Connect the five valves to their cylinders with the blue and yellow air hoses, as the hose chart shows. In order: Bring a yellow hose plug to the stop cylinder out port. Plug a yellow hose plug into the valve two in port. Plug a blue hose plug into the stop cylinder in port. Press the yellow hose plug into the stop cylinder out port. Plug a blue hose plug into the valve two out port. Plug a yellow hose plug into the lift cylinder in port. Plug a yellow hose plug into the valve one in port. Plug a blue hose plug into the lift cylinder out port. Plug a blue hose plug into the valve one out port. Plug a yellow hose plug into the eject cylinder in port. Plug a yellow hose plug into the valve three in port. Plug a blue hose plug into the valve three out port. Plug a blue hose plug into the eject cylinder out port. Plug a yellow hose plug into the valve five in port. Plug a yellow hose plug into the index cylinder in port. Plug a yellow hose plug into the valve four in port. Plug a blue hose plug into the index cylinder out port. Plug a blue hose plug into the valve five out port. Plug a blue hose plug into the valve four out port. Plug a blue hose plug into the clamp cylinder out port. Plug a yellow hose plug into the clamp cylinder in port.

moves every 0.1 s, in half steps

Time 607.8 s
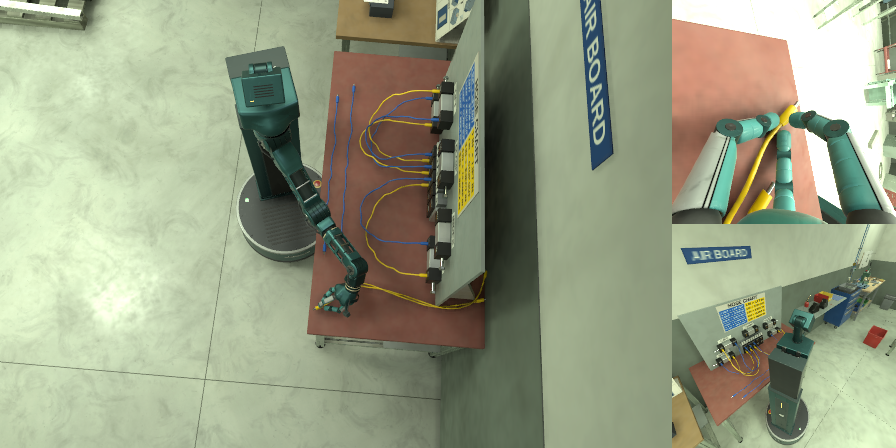C572 R505999331430567474438463570015t500485652i514508653m486508653e497986412

hold
hold
hold
Rt500499500
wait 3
Rt500499501
R500502500
hold
hold
R502502501
Rt500502501i497499500m503498500
Rt500504500i496497500m505497500
R500504500t500505500i495497500
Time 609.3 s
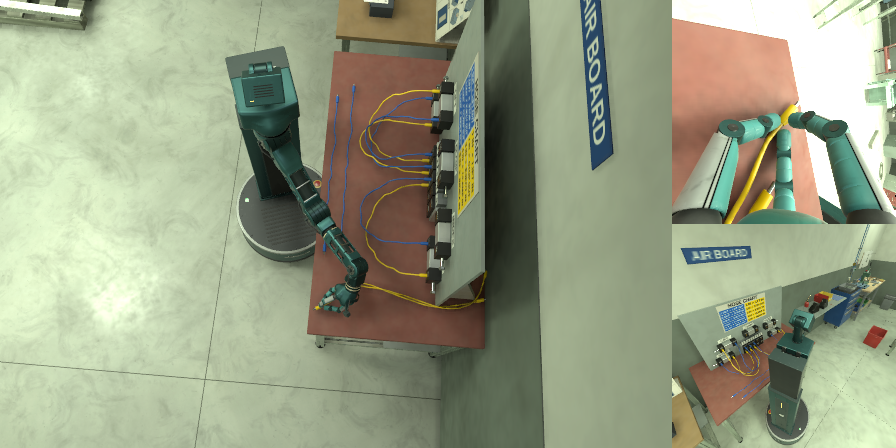C572 R506999331430567474438463570011t500487653i512507653m488507653e497986413

Rt500505500i495497500m505497500
Rt500505500i495497499m505497499
Rt500505500i495497500m506497499
Rt500502499i499500500m507496499
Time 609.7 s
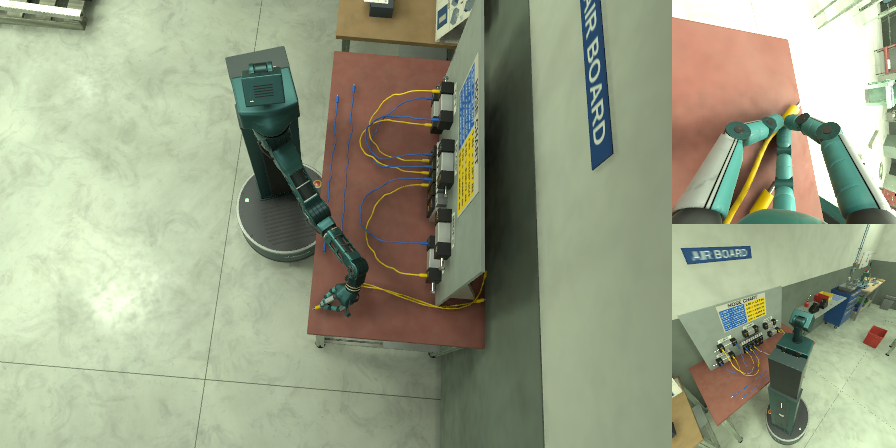C572 R506999331430567474438463570003t500490654i508505653m491505654e497986413

hold
R499504497t500507497i493496497m508496496
Rt500510496i490494495m510494493
hold
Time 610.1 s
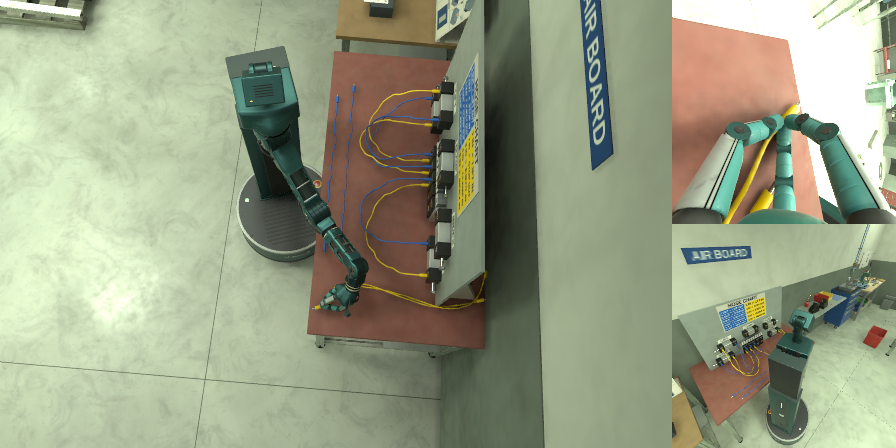C572 R506999331430567474438463570002t500491654i508505654m492505654e497986412

hold
R500504500501500498500
hold
hold
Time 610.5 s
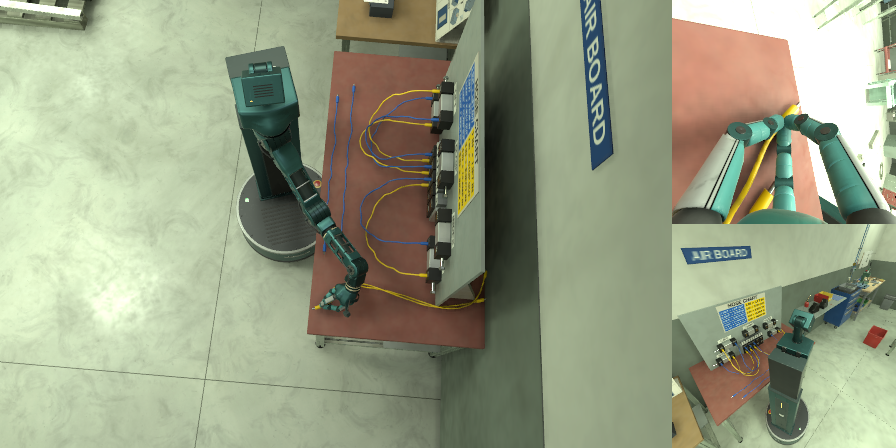C572 R506999331431567474438463570001t500491653i508504654m492505654e497986412

hold
R500502500
R500498500
R500492500
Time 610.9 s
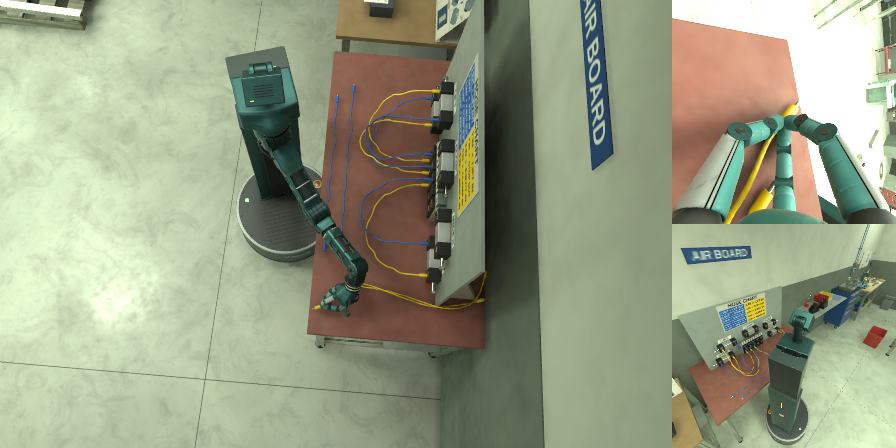C572 R506999331431567474438463570001t500491654i507504653m492505654e497986412

R500488500
R501490498
hold
R500498500
hold
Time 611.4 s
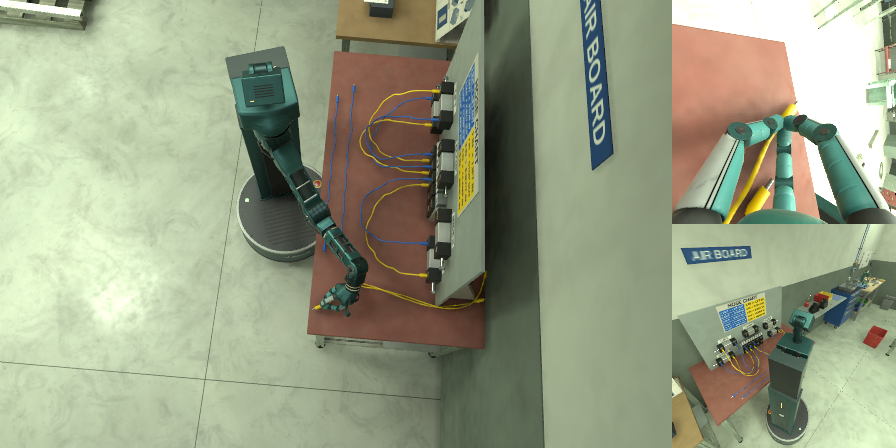C572 R506999331431567474438463570000t500491654i506503653m492505654e497986412

hold
R494496498500498500500
R488490497
R477480493499494502500
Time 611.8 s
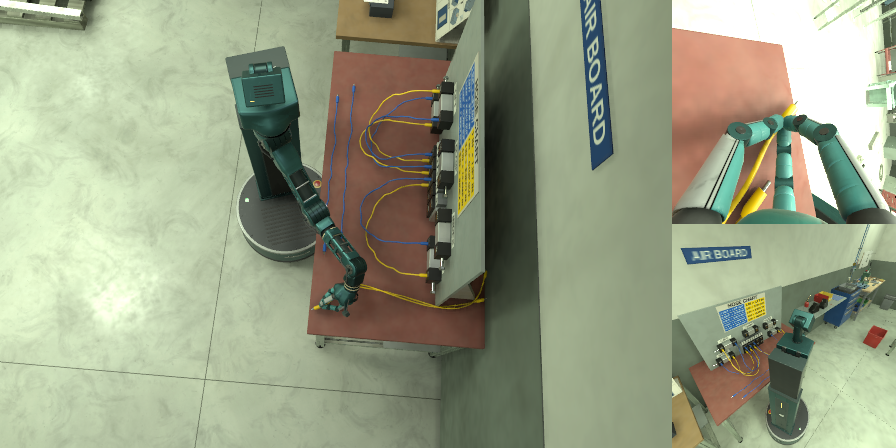C572 R504999331431567473437463569000t500491654i506503653m492505654e496987413

R467472491499492502500
R458466488499490502500
R451466489501488503500
R446468490499488504500
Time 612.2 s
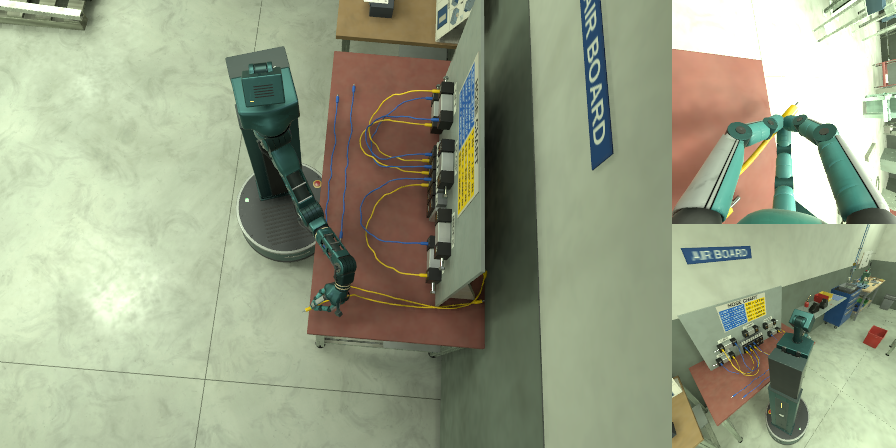C572 R495999328433566467432463563000t500491654i506503653m492505654e490991413

R444470489499488504500
R446472490499488504500
R445474491499488502500
R443476491499490502500
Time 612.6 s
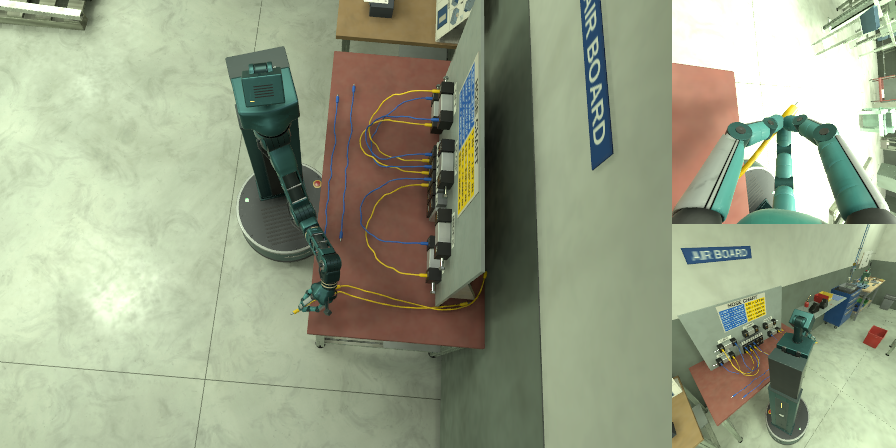C572 R484999326435565460427462558000t500491654i506503653m492505654e484995414

R442478490499490502500
R442480490499488504500
R438482493499488504500
R438482495499488502500
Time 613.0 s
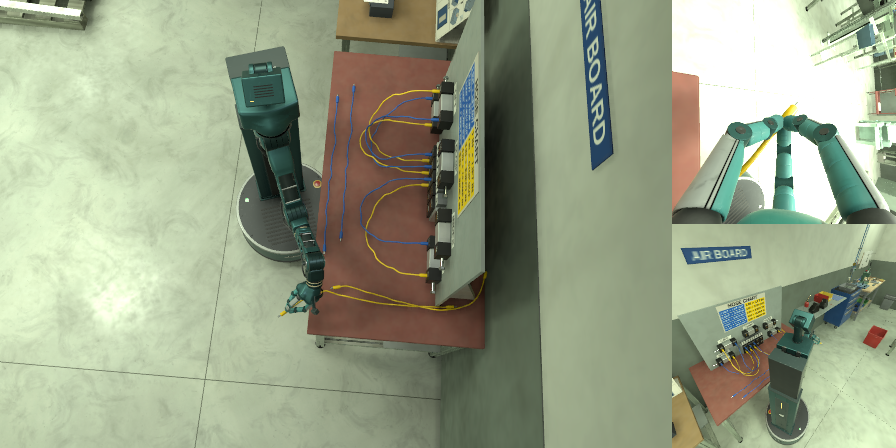C572 R471999324437563454424461552000t500491654i506503653m492505654e476998414

R438484495499490502500
R440488494499490502500
R446492494499492502500
R461494495499494502500
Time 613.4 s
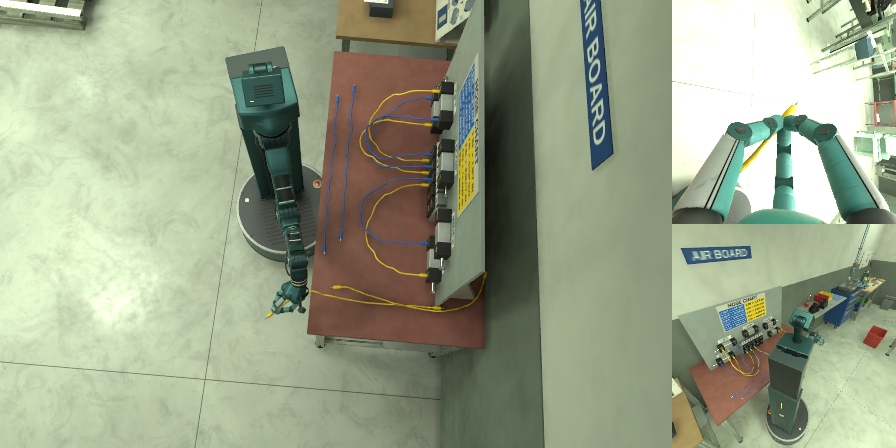C572 R459999322440562450421461546000t500491654i506503653m492505654e469999415

R477498498
R489498500500498500500
hold
R500500500
hold
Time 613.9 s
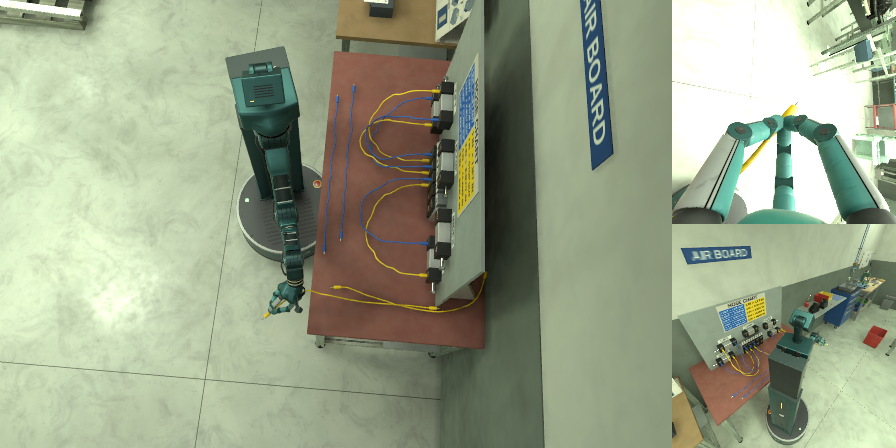C572 R457999322441562449420461545000t500491654i506503653m492505654e467999415

hold
hold
R500494500
R500486500e499486502
R500476500e499474502
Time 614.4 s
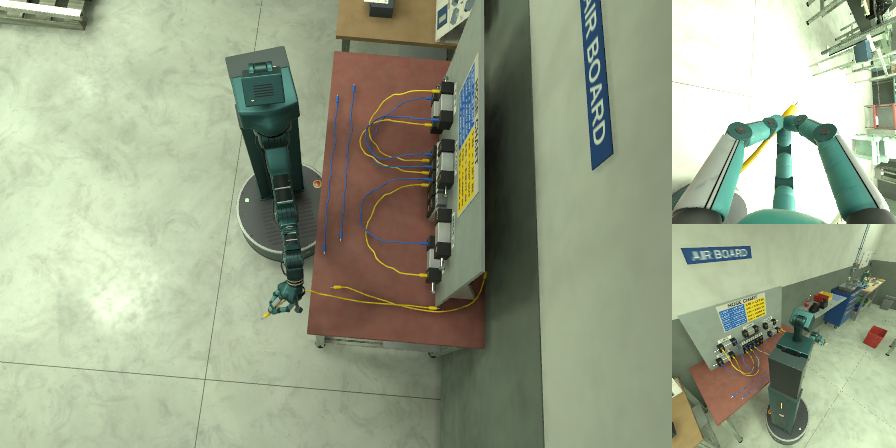C572 R457999322441562449420461545000t500491654i506503653m492505654e468999414

R500468500e499466504
R499460502e499462502
R500450500e501456498
R500446500e501454496
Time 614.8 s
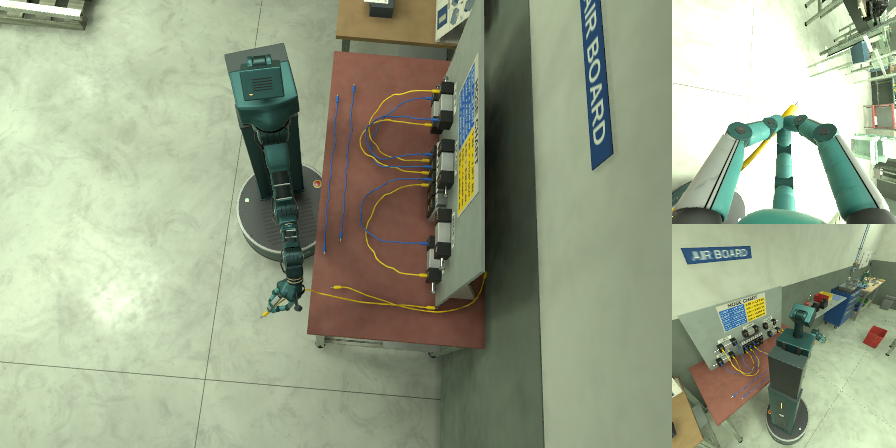C572 R457995322441562449420461545000t500491654i506503653m492505654e468990414

R500450500e501456498
R500456500e500458500
R500460500e500460500
R500460500e499460502
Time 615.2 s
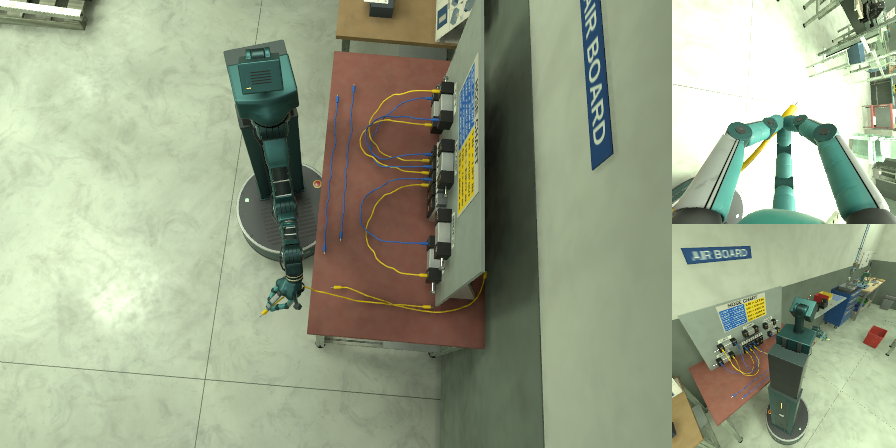C572 R457987322441562449420461545000t500491654i506503653m492505654e468981414

R500458500e499458502
R500456500e499456502
R500454500e500456500
R500458500e500458500
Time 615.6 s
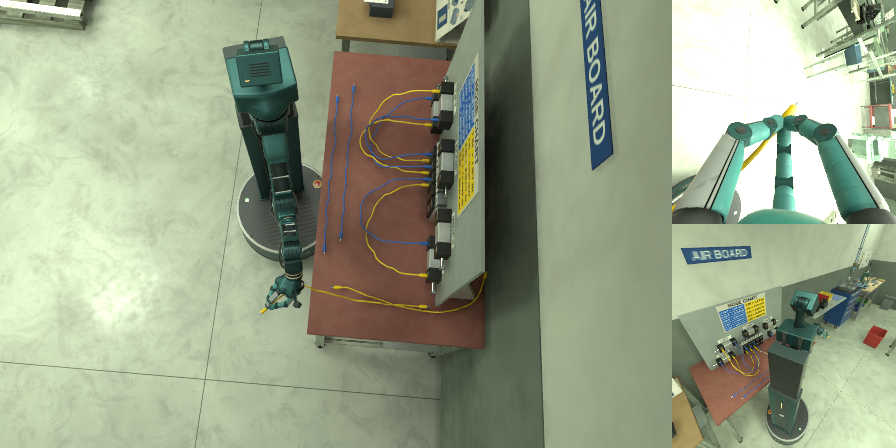C572 R457977322441562449420461545000t500491654i506503653m492505654e468972414

R500460500e499460502
R500460500e499460502
R500460500e499460502
R500458500e500458500
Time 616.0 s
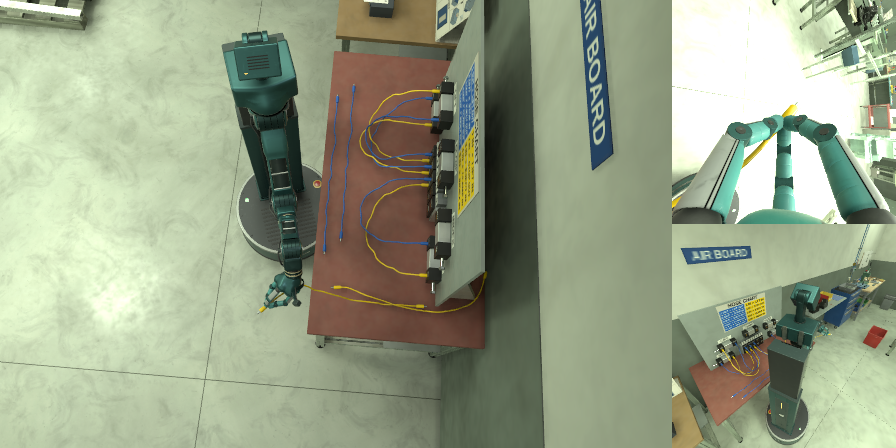C572 R457969322441562449420461545000t500491654i506503653m492505654e468963414

R500456500e500458500
R500456500e500458500
R500458500e499460502
R500460500e499460502
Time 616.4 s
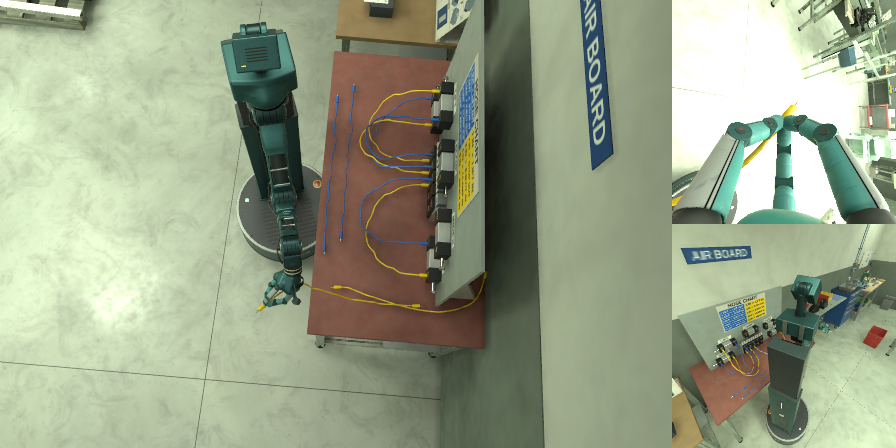C572 R457960322441562449420461545000t500491654i506503653m492505654e468954414

R500462500e499460502
R500460500e499460502
R500458500e500458500
R500458500e499458502
